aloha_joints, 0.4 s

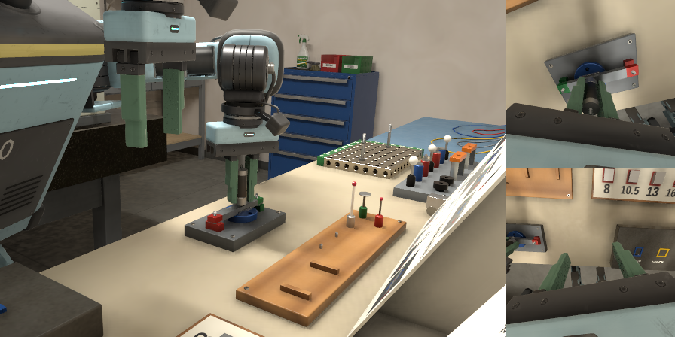R joints 137 34 -81 108 -70 103 -103, 440 -130 212, 0 0 -100, 0 -100 0, 70. L joints 124 35 -92 112 94 -89 -149, 455 124 61, 0 0 -100, -72 -69 0, 20. Torso joints 376. Camera 696 -588 310, -29 92 -26, 95 31 4
[2.171, 0.609, -1.607, 1.962, 1.646, -1.555, -2.596, 0.18, 2.395, 0.597, -1.414, 1.881, -1.216, 1.796, -1.792, 0.64, 0.376]

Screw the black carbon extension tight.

[2.172, 0.606, -1.608, 1.961, 1.645, -1.558, -2.604, 0.31, 2.395, 0.597, -1.414, 1.881, -1.216, 1.796, -1.792, 0.64, 0.376]
